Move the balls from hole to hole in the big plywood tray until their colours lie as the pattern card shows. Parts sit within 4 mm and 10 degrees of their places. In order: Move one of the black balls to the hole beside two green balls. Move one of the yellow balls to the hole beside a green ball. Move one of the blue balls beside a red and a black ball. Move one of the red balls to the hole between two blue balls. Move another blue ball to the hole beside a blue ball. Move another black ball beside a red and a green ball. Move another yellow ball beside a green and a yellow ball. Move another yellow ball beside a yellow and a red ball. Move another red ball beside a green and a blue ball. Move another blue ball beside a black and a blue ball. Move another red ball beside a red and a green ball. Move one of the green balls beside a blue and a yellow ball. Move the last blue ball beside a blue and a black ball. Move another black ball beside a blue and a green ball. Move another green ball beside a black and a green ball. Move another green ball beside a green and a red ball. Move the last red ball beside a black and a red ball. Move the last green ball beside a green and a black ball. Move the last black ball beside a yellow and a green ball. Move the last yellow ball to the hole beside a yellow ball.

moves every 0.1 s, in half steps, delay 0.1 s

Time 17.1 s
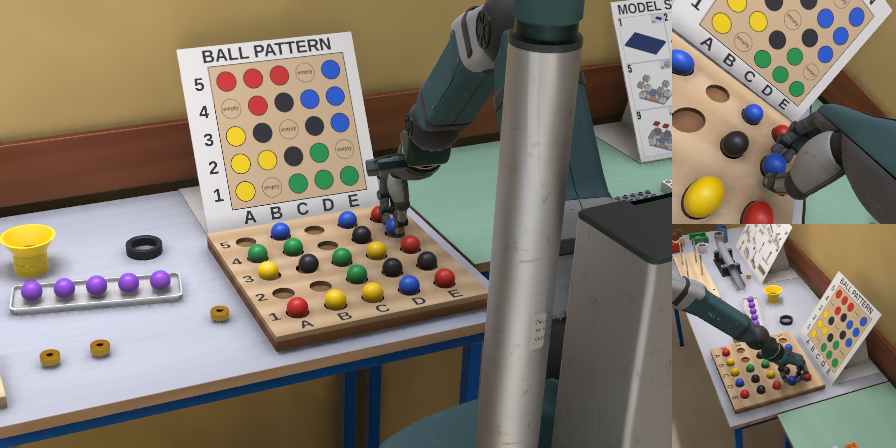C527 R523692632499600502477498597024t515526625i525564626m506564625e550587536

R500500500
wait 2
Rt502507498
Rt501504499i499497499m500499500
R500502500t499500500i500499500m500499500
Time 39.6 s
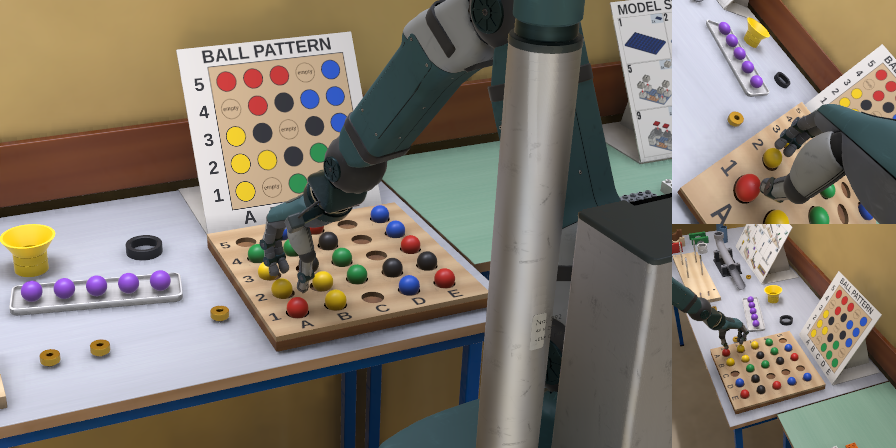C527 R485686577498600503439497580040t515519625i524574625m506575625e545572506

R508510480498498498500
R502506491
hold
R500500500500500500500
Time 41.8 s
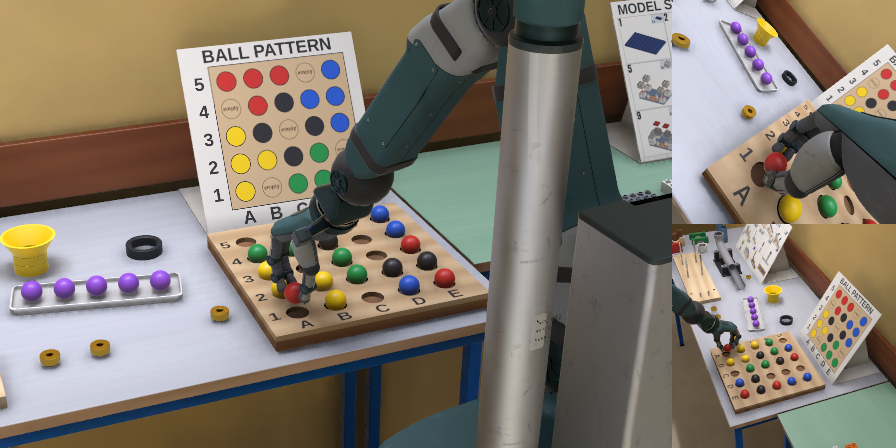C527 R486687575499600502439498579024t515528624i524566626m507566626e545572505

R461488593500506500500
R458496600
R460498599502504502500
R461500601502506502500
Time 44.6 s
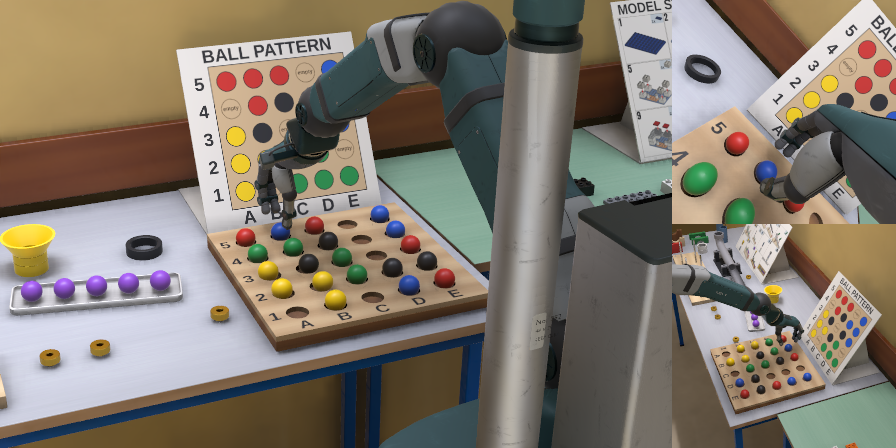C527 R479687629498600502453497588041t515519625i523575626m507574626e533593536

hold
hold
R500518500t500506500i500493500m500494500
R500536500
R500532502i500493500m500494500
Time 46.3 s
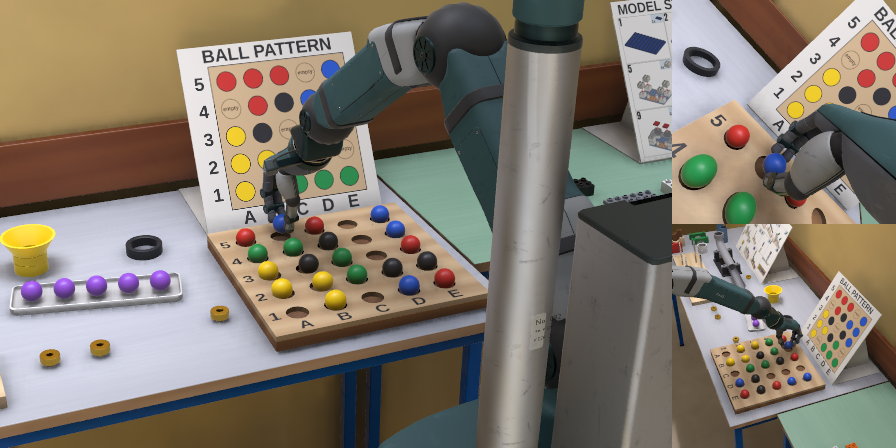C527 R481689629499600503453497588024t515526624i524564626m507565625e534592537

R591480495498514498500
R601498495498516498500
R599512495500516500500
R578528495500512500500
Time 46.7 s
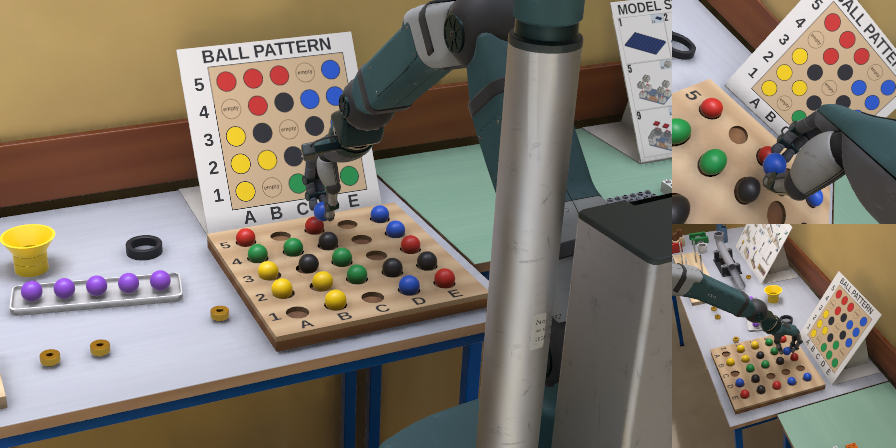C527 R498684628499600502462498592024t515526624i524564626m507565625e542586532

R552542496500508498500
R529540501
R512530500
R502514500
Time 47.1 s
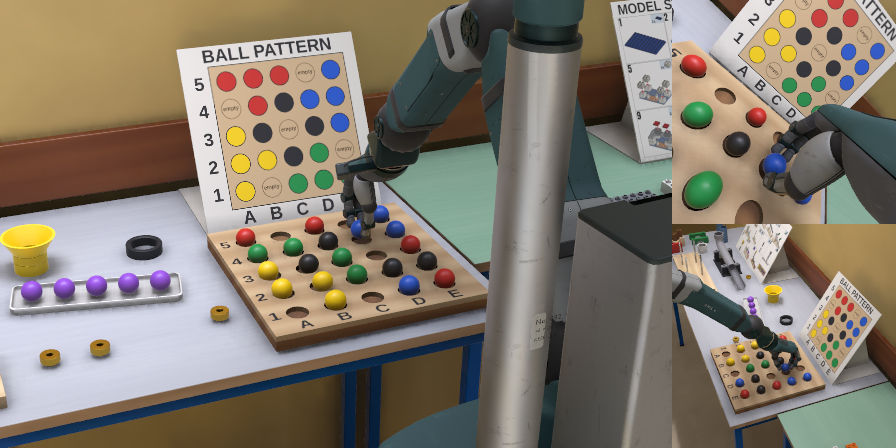C527 R510691627499600502468497595024t515526624i524564626m507565625e545585533

hold
R500500502
hold
Rt501506499i499496499
Rt500502500i500499500m500499500
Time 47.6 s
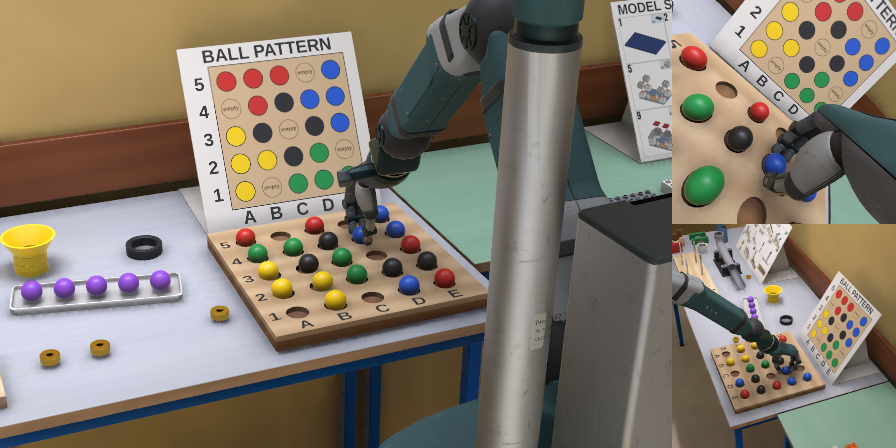C527 R510693627500600502468497595024t515526624i524564626m507565625e545586534

R500502500t500499500i500501500m500501500
R500500500t500497500i500503500m500504500
R500496500t500495500i500505500m500506500
R500484500t500492500i500511500m500509500
R506472497500502500500t500496500i500508500
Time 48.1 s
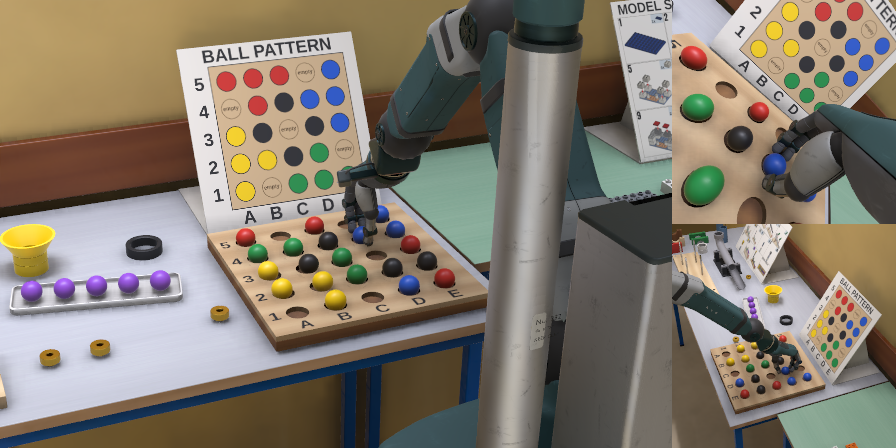C527 R510693627500600502468498595030t515523625i524567626m507568625e545586534

R526466489500504500500i499504499
R549468480500508500500
R566480473500512500500
R570494472500512500500
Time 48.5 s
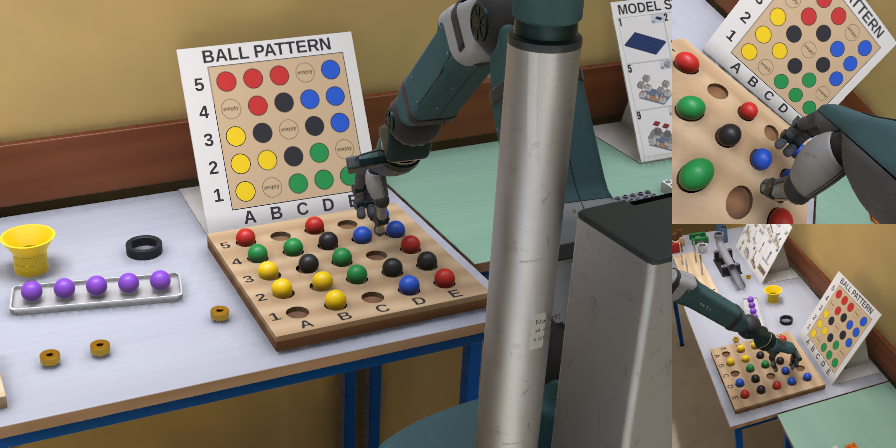C527 R516687625499600503471497596041t515519624i524574625m507575626e548582529

R559506478500510500500
R540512486500506500500
R521510494
R510504498498502498500
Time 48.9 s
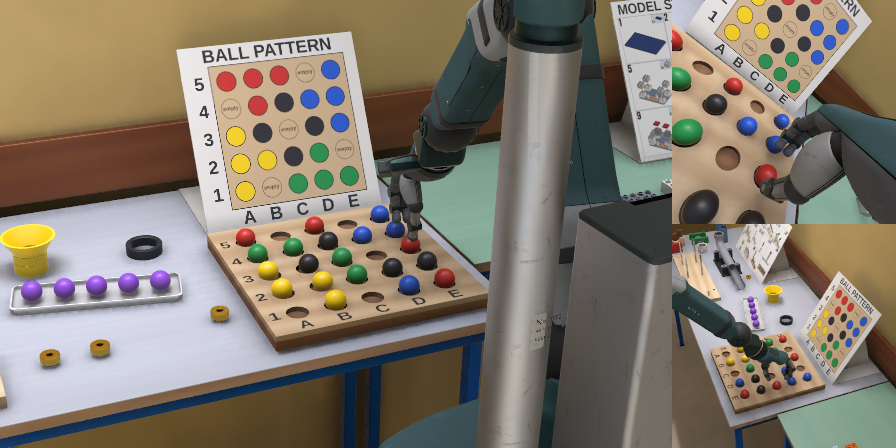C527 R527687620499600503478497598041t515519624i523574625m507575626e553579525

hold
R502500500500500500500
hold
R500500500
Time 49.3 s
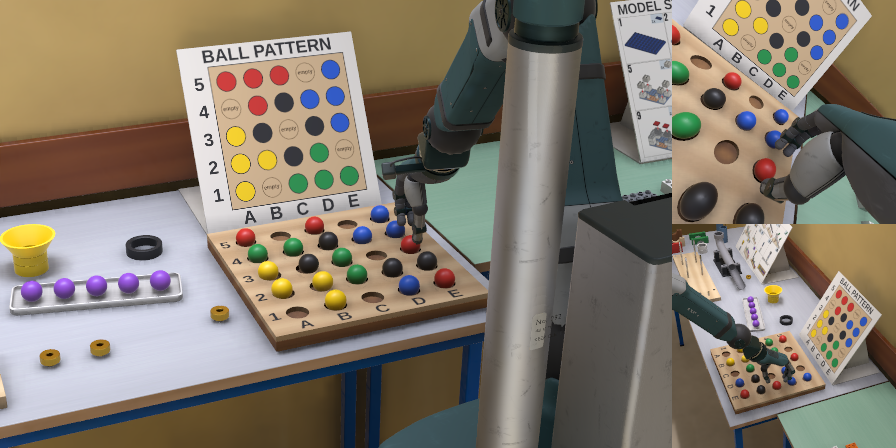C527 R529687619499600503479497598041t515519624i523574625m507575626e553579525

R500502502t500507500i500496500m500494500
R500520500
R500534500i500496500
R498530500t500505500i500496500m500494500
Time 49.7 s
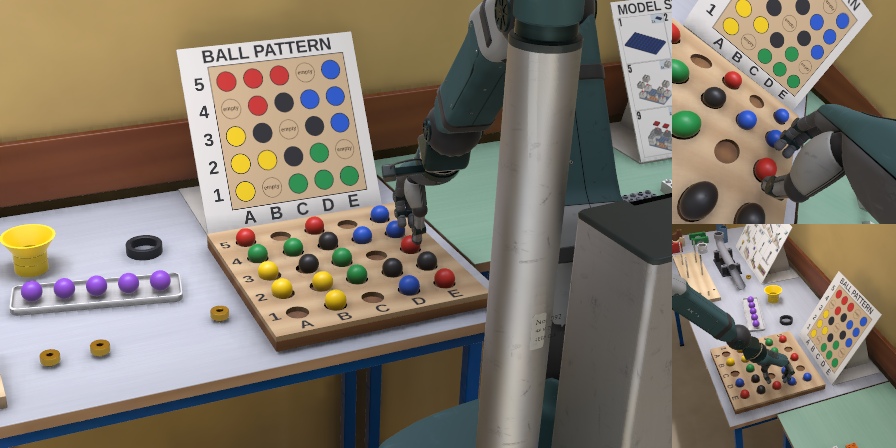C527 R529689619499600503479497598033t515523625i523571625m507571626e553579526

R500516500t500505500i500496500m500494500
Ri500496500m500494500
Rt500500499i500496500m500500499
Rt500502499i500501500m500498499
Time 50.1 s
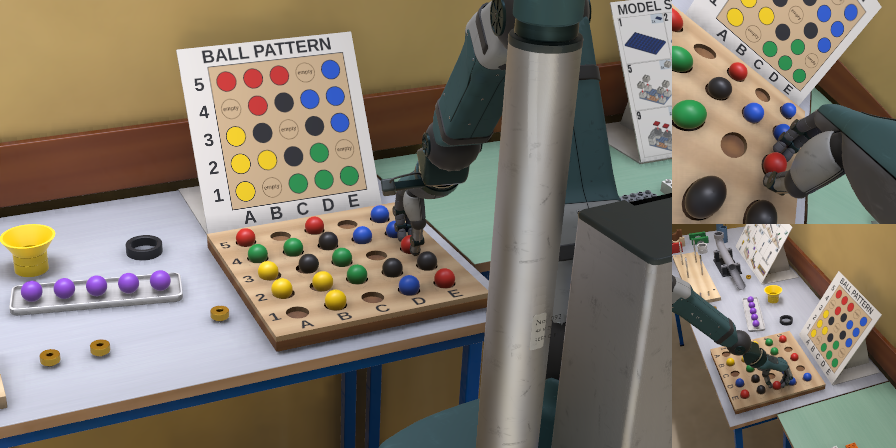C527 R529693619499600503479497598025t515527625i523567625m507566626e552581528

Rt501506499i500499500m499496499
R500500500t501508499m499495499
R500496500t501506499m500496499
R500488500t500506499i500498499
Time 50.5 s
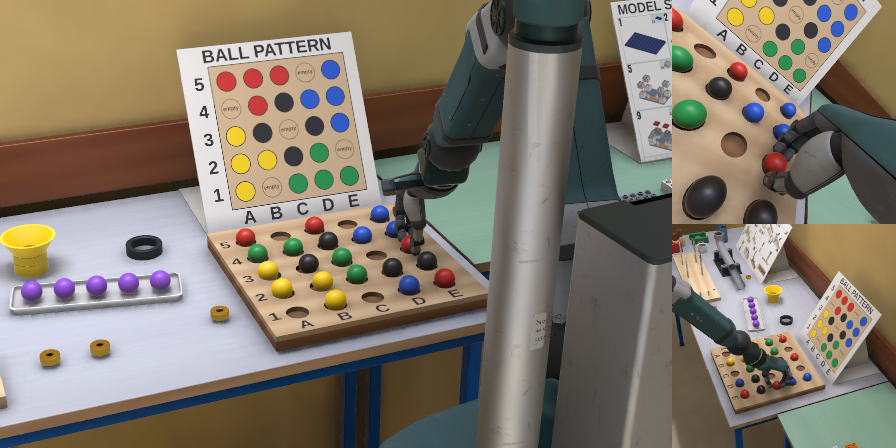C527 R529693619499600503479497598024t515527625i524567626m506566626e552581528

R496478501
R482464503500496500500
R465458507500494500500
R439464512500488500500
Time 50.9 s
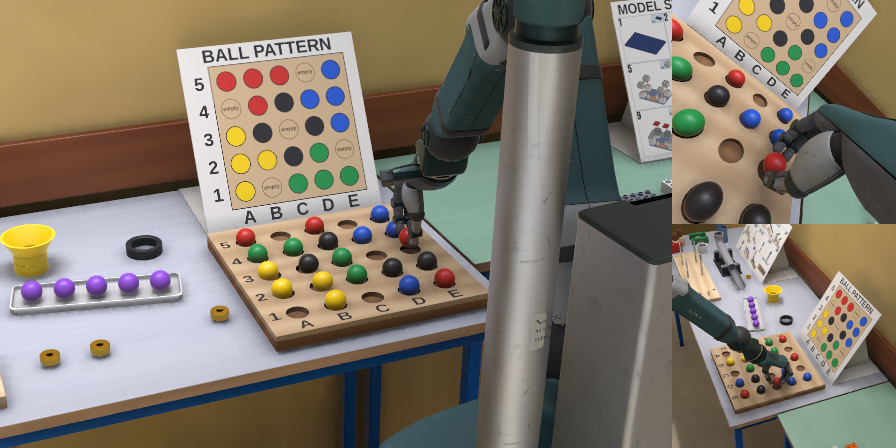C527 R527689620499600503478497597024t515527625i524567625m507566626e552579526

R418478516500484500500
R404492519500484500500
R400496520500484500500t500507499
R398498518500484500500t500507498m499496498
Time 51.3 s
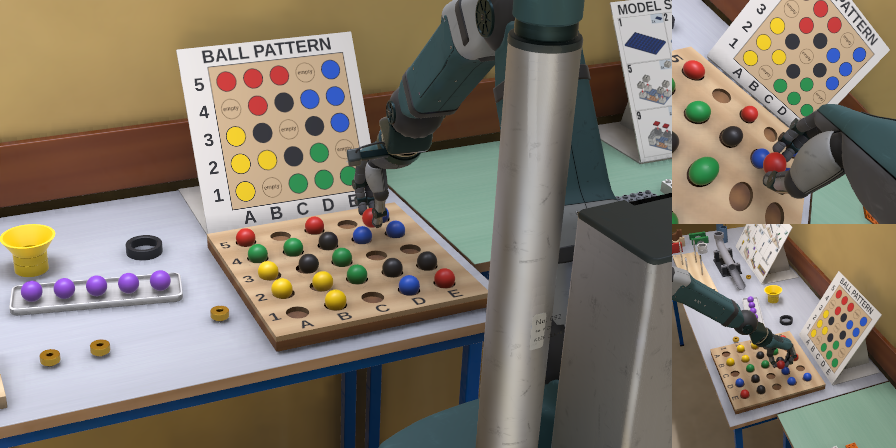C527 R511683623499600502468497595024t515527625i524567625m507566626e547581527

R398502518500484502500t500508498
R399510516500486502500i499498500
R407518514500488502500m500495499
R431530511500490502500
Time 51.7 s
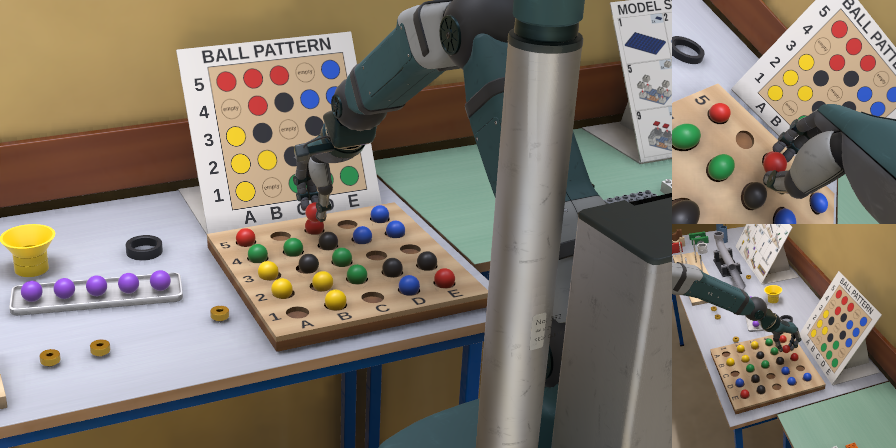C527 R490684627499600502457498590024t515528624i524567625m506566625e539587533

R456540506500494500500
R478536502
R492528500
R498514498502500502500
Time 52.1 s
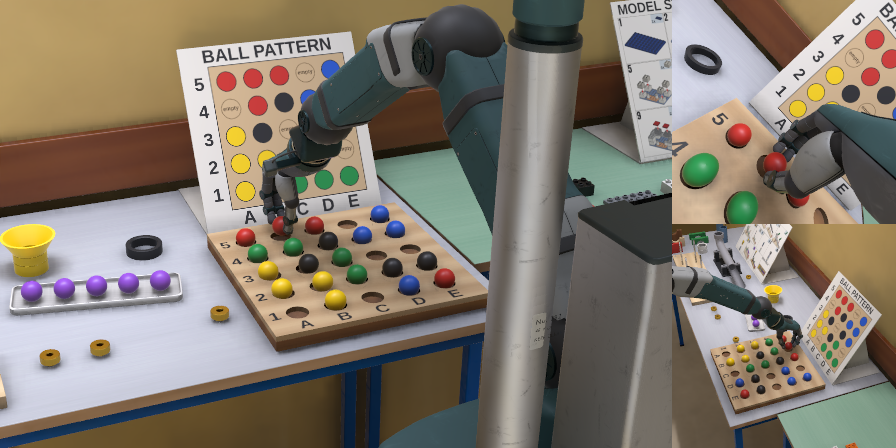C527 R479691629499600501453499588024t515528624i523567625m506566626e533594538

Rt499507498i500497499
hold
hold
Rt500505499i500498500m500496499
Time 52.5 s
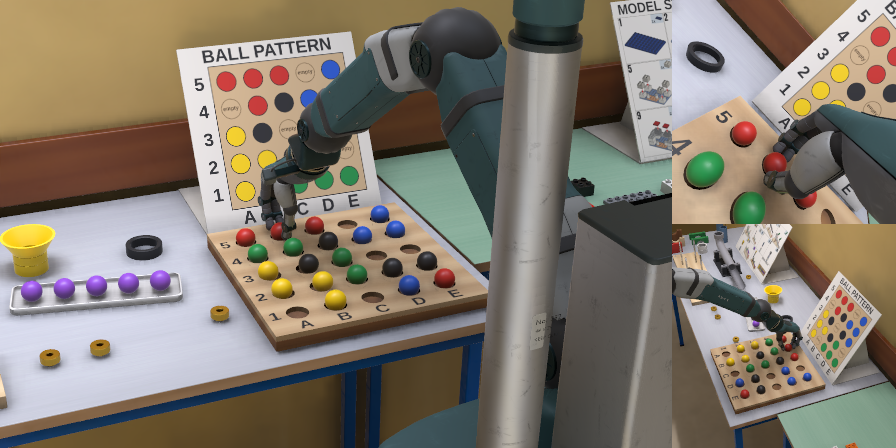C527 R479693629499600502453497588024t515528624i523567625m506566626e532595538

R500502500t500502500i500499500m500499500
R500500500t500499500i500501500m500501500
R502496500t500497500i500504500m500503500
R502488500t500495500i500506500m500505500
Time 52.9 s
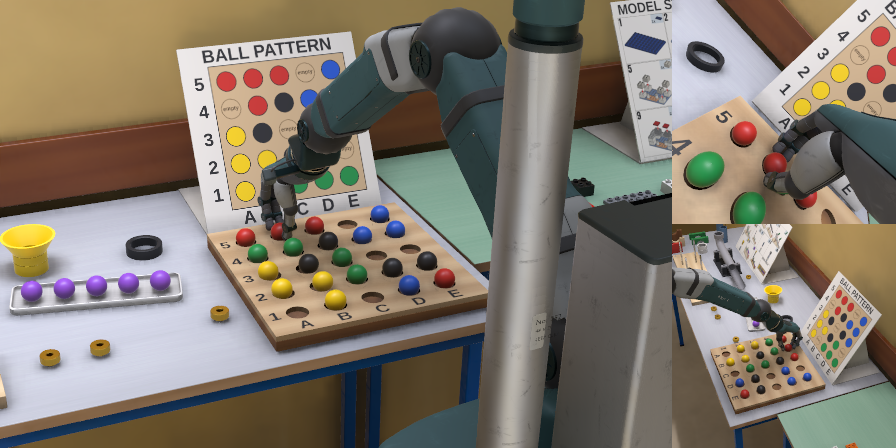C527 R479693629499600502453497588025t514526625i524567625m506566626e532595538

R502478498t501493500i500507500m500509499
R506470487i500504500m500507499
R512468469m500504499
R520476455500498500500t500499500
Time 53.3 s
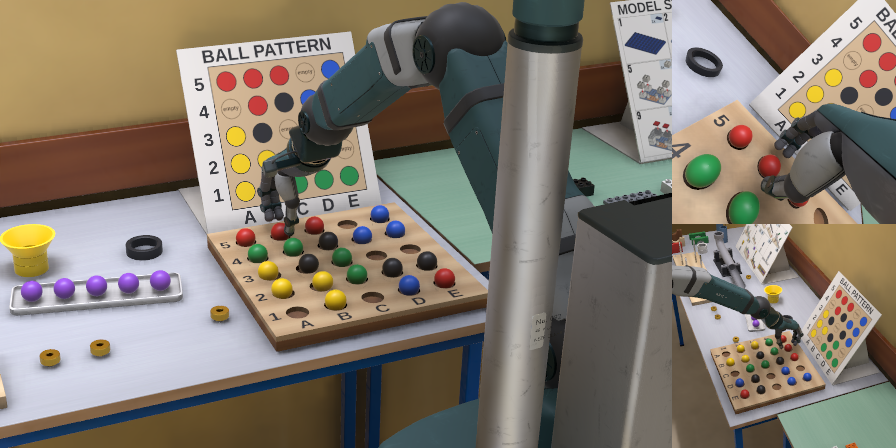C527 R480689628499600502453497588039t515520624i524574625m506574625e534592536

R523490449m500499500
R518504458
R511510471
R505508485
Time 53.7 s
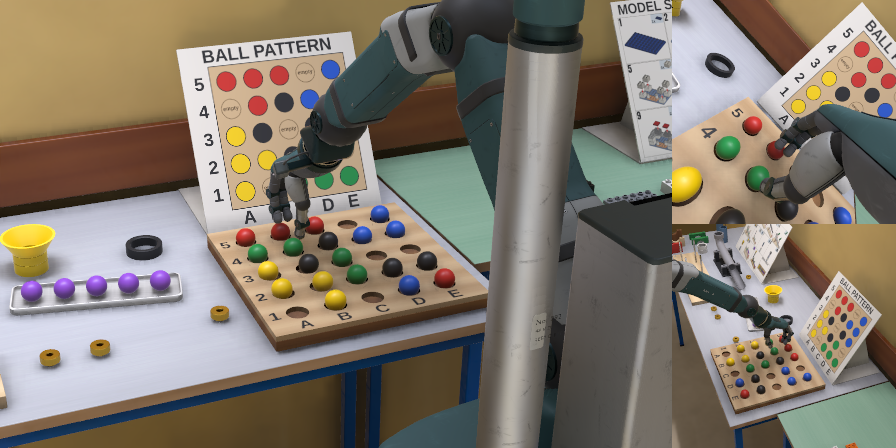C527 R484686618499600503452497588040t515519624i524574625m506574625e537585529

hold
R500500500
hold
R500504500t500505500i500495500m500495500
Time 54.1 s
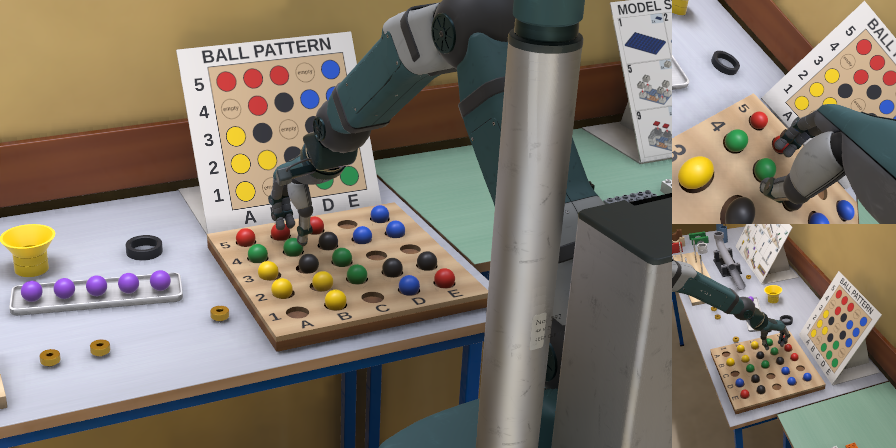C527 R485687616499600502452497588040t515519624i524574625m506574625e537585528

R500520500
R500536500t500505500i500495500m500495500
R500530502t500505500i500495500m500495500
R500516500t500504500i500495500m500495500
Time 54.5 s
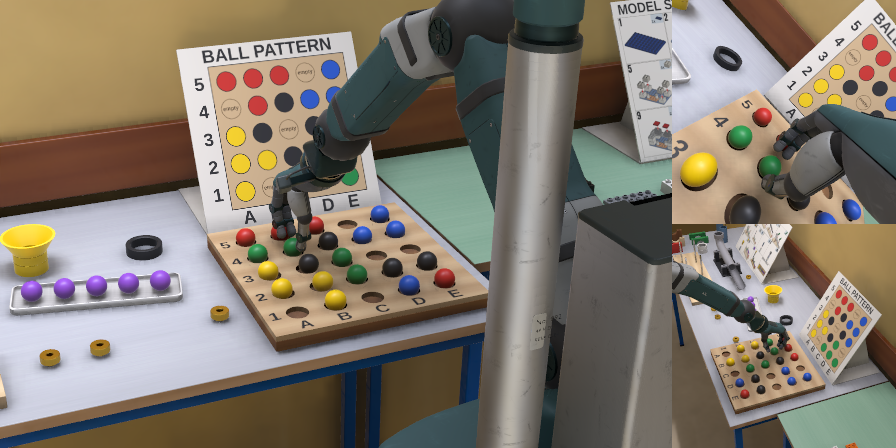C527 R484692616499600502452497588031t515524624i524569625m506569625e536586530

Rt500504500i500495500m500495500
Rt499500500i500500499m500498500
Rt500504499i500499499m500499499
Rt501508498i499498499m500498499
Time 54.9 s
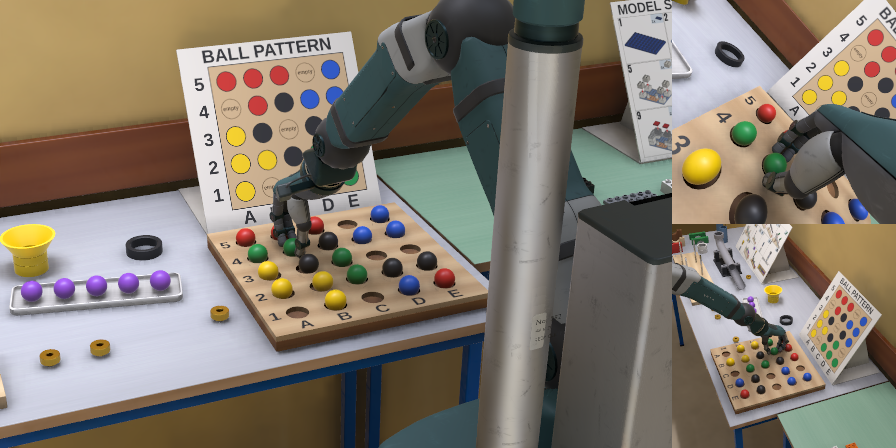C527 R484693616499600502452497588025t515525625i524566625m506565626e536587531

R500500500
R500496500i499497499
R500486500i500496500m500497499
R504474497t500506499
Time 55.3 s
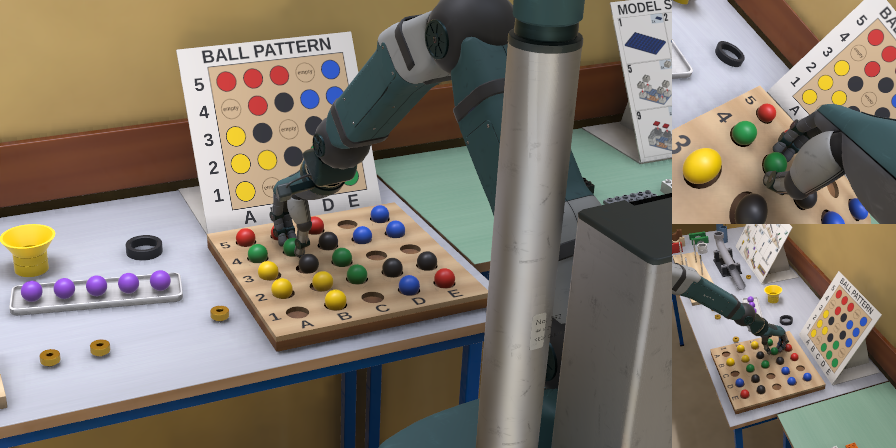C527 R484693616499600502452497588024t516527624i523566625m506566625e536587531

R513462485
R528456468500502500500
R548466446
R561480429500504500500
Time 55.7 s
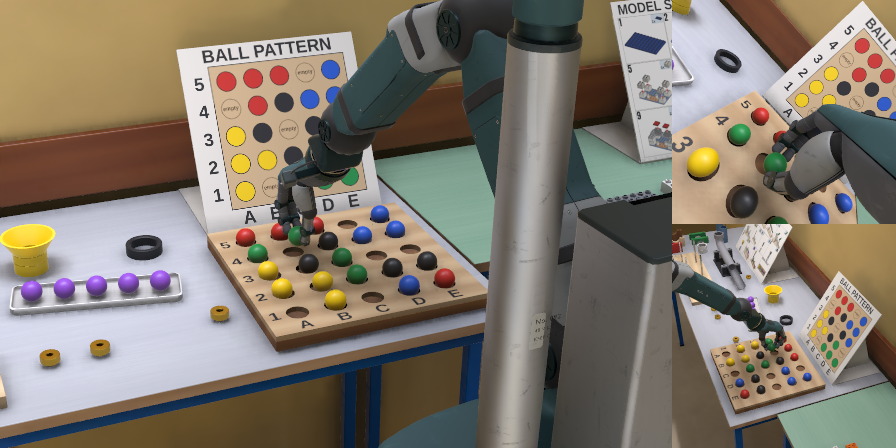C527 R487686613499600503452497588024t515527624i524566626m507566625e539582525

R568490421498506500500
R570498419498506498500
R570506421498506498500
R567514426500506498500
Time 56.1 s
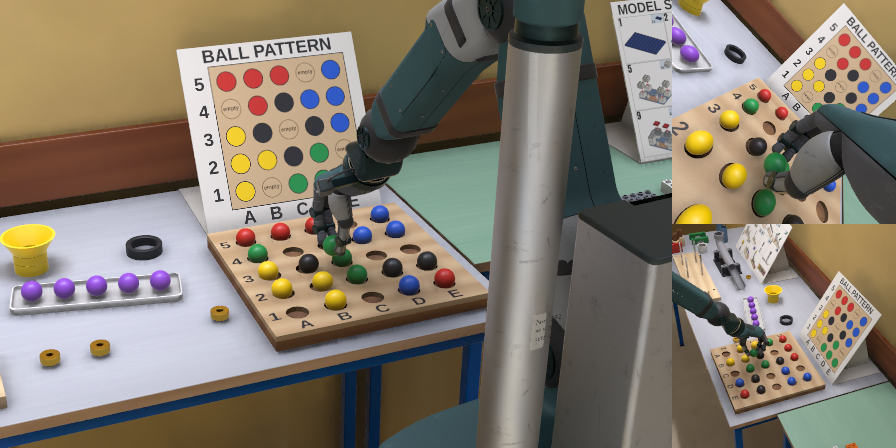C527 R501683596498600503456497590024t515527624i524566626m507566625e548573512

R554530441500504498500
R537542460
R519540482498502498500
R507530495
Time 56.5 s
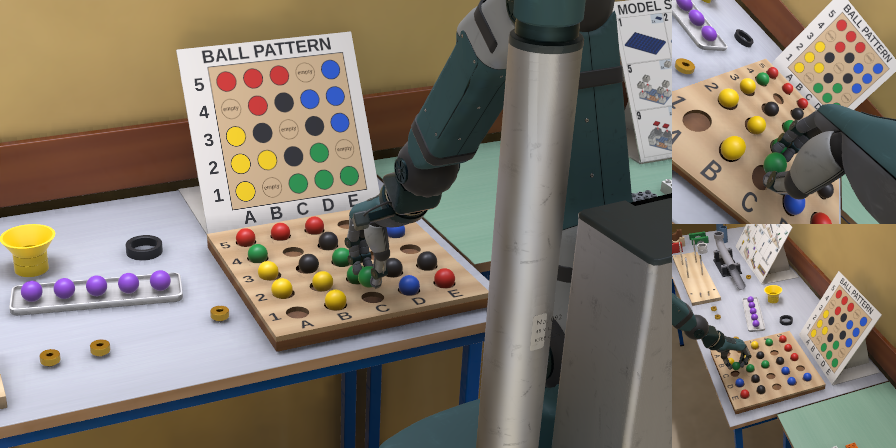C527 R513689583499600503458497591024t515527624i524566626m507566625e552570505

R502516500
R500506500
hold
hold
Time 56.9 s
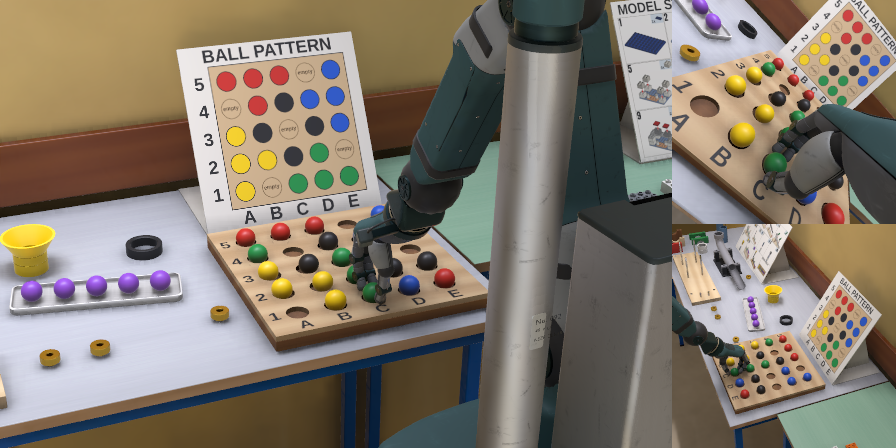C527 R513693582499600502459498591024t515527624i524566626m507566625e551571508

Rt501503499i500498499m500498499
R500502500t500499500i500499500m500499500
R500500500t500498500i500502500m500502500
R500496500t500496500i500505500m500505500
R500486500t500493500i500510500m500509500
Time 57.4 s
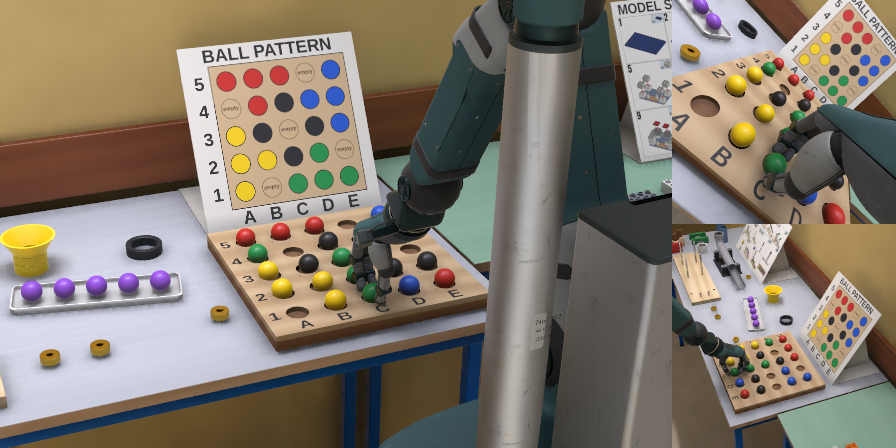C527 R513693583499600502459498591026t515525624i524566626m507566625e551571508

R502478502t500494500i500507500m500507500
R516470507500504500500t500497500
R531468514500510500500
R547478519500514500500
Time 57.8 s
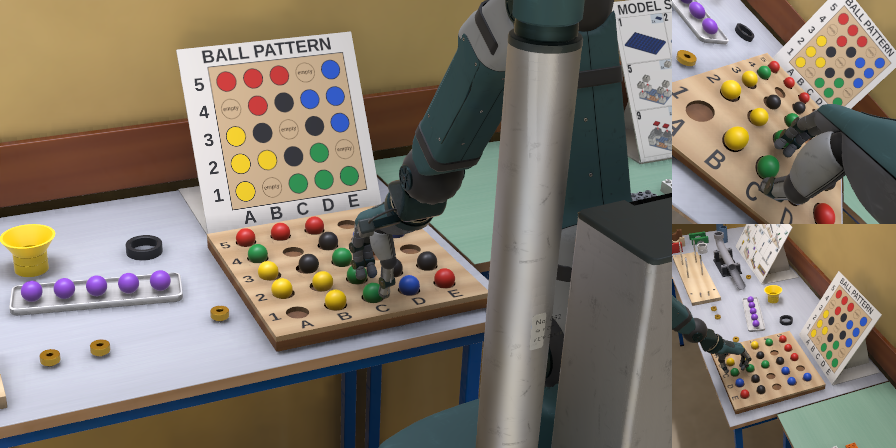C527 R515689583499600502460498592040t515519624i524575626m507574625e553570504

R553492522500514500500
R545504520500512500500
R531510514500508500500
R518510507
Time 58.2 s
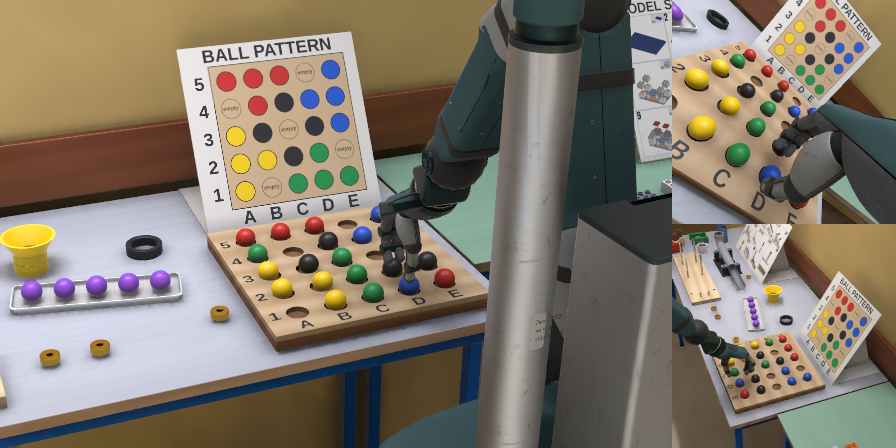C527 R524686587499600502469497595041t515519624i524575626m507575625e556570503

R509504502
hold
R502498500500500500500
R502502500t500506500i500494500m500495500
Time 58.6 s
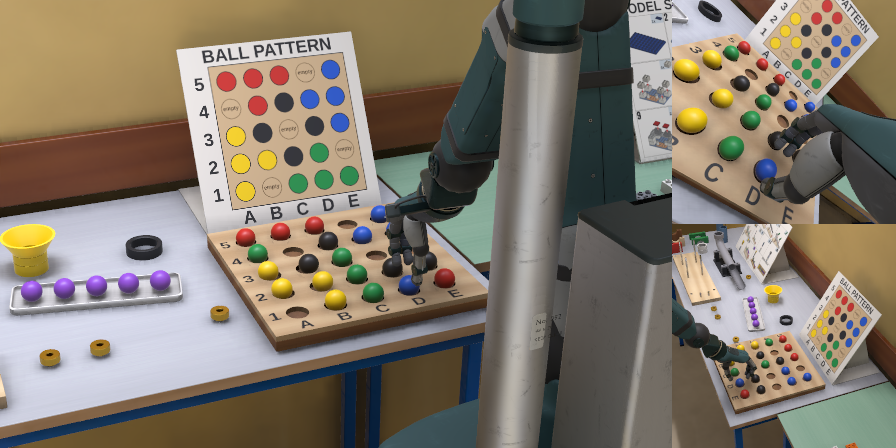C527 R526687588499600502471498596041t515519624i524575626m507575625e556570504

R500520500
R500536502t500506500i500494500m500495500
R500530502t500505500i500494500m500495500
R500514500t500504500i500494500m500495500
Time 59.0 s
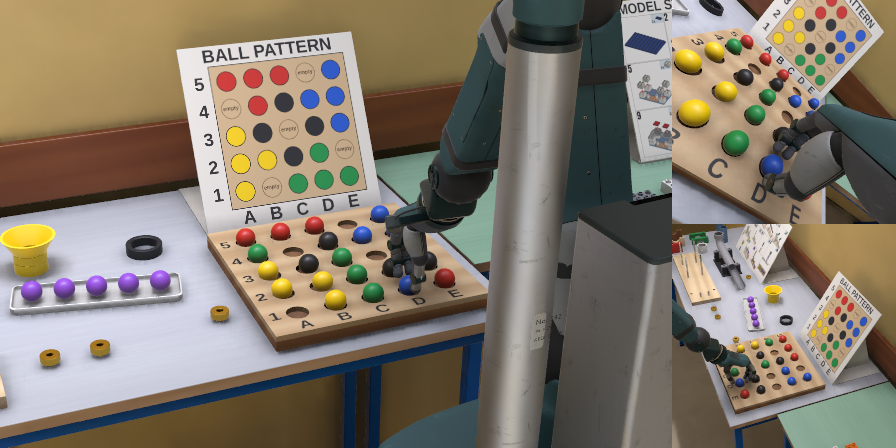C527 R526692588500600502471498596029t515525624i524568626m507569625e555571508

R500506498t500504500i500494500m500495500
Rt500499500i499499500m500498500
Rt500505499i499497499m500499499
Rt501509498i499496499m500498499
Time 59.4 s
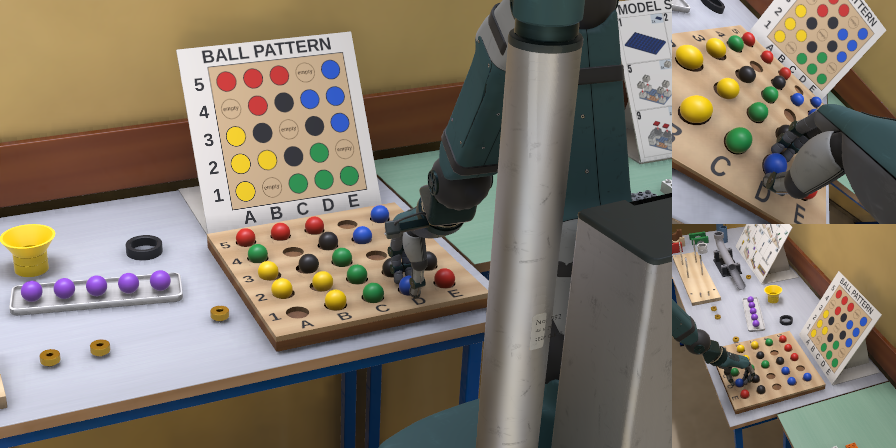C527 R526693588499600502471498596025t515525625i524565626m507566626e554571509

R500498500
R500496502t501509498
R500486502i499495498m500497499
R501474504
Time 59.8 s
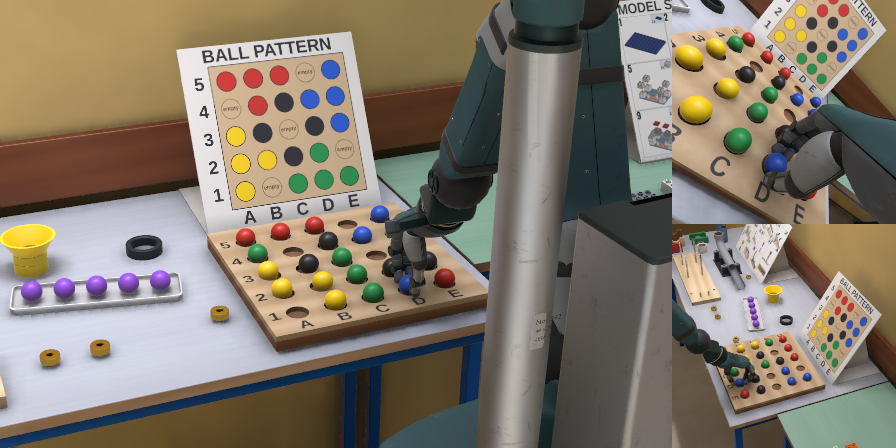C527 R526693588499600502471498596024t515527624i524565626m507566625e554571509

R501462518500502500500
R504458540500504500500
R505468568500506500500
R507482590500508500500
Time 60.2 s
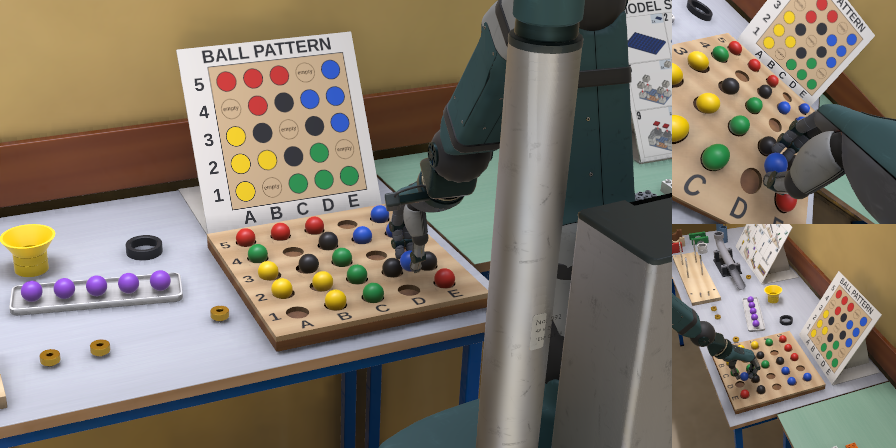C527 R527685594499600502473497596024t515527624i524565625m507566625e556570506

R507498600500508500500
R509512596502506500500
R509528576502504500500
R506542550
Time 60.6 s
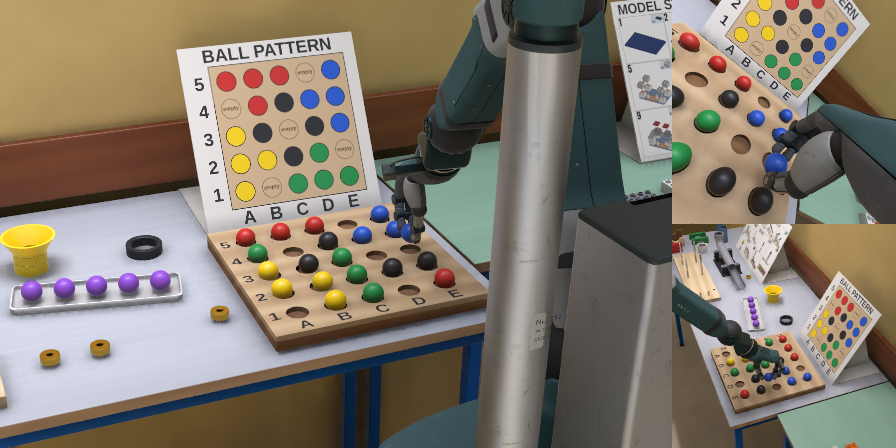C527 R528685615500600502477498597024t515527624i524565625m507566625e554575519

R503540524502502500500
R502528508
R502514500
hold
